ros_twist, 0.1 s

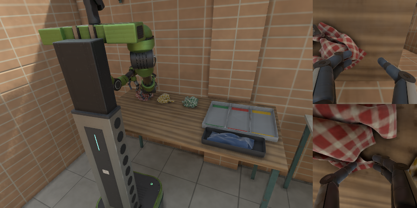R 627 56 17, 1 -1 -100, 26 -96 1, 36, tips 0 -27 145, 12 26 147, -12 26 146. L 686 212 81, 0 0 -100, 19 98 0, 60, tips 0 39 145, 12 -38 146, -12 -38 146. Base. Camera -775 -643 771, 81 35 -47, 35 -93 -8

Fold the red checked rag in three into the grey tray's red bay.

right_twist: {linear: {x: 0.000, y: 0.000, z: 0.000}, angular: {x: 0.00, y: 0.00, z: 0.00}}
right_gripper: {position: 0.001}
right_thumb: {thumb_x: 0.000, thumb_y: 0.102, thumb_z: -0.049}
right_index: {index_x: 0.000, index_y: -0.083, index_z: -0.028}
right_middle: {middle_x: 0.000, middle_y: -0.081, middle_z: -0.028}
left_twist: {linear: {x: 0.000, y: 0.000, z: 0.000}, angular: {x: 0.00, y: 0.00, z: 0.00}}
left_gripper: {position: 0.061}
left_thumb: {thumb_x: 0.000, thumb_y: 0.000, thumb_z: 0.000}
left_index: {index_x: 0.000, index_y: 0.000, index_z: 0.000}
left_middle: {middle_x: 0.000, middle_y: 0.000, middle_z: 0.000}
cmd_vel: {linear: {x: 0.000, y: 0.000}, angular: {z: 0.00}}
